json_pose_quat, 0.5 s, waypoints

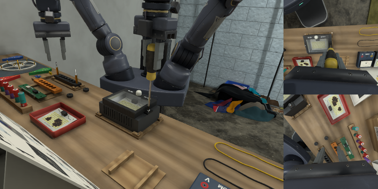R 425 -227 971, 0 0 -100, 72 -69 0, 39. L 482 153 1014, 1 0 -100, 45 89 0, 29. Base. Camera 978 285 1163, -86 -27 -43, -32 94 5
{"right": {"position": [0.425, -0.227, 0.971], "rotation": [0.000, -0.919, -0.393, 0.002], "gripper": 0.039}, "left": {"position": [0.482, 0.153, 1.014], "rotation": [0.003, 0.233, 0.972, 0.001], "gripper": 0.029}, "base": [0.000, 0.000, 0.000]}

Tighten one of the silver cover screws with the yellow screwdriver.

{"right": {"gripper": 0.040}, "left": {"position": [0.482, 0.154, 1.020], "rotation": [-0.001, 0.085, 0.996, -0.001], "gripper": 0.000}}
